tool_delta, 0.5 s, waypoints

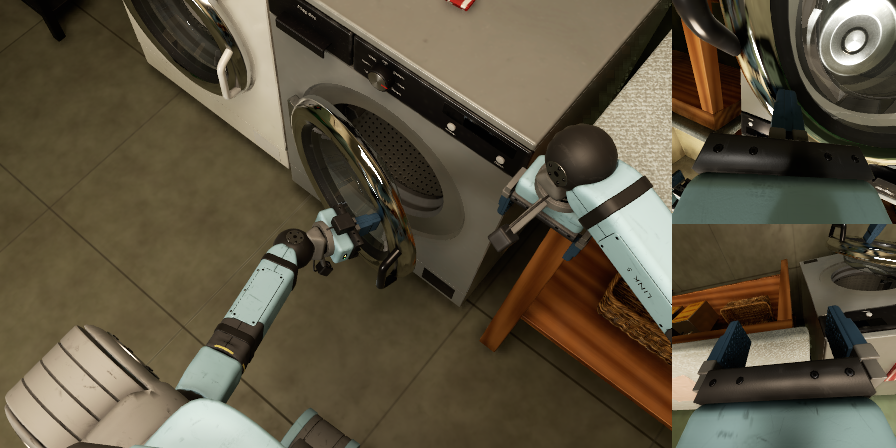R 269 870 404, 0 100 0, -76 0 65, 94. L 60 1270 592, 87 25 43, -45 0 89, 0. Camera 1836, -1 91 42, 100 1 0

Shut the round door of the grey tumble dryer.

R500500500 L486504548489501498501
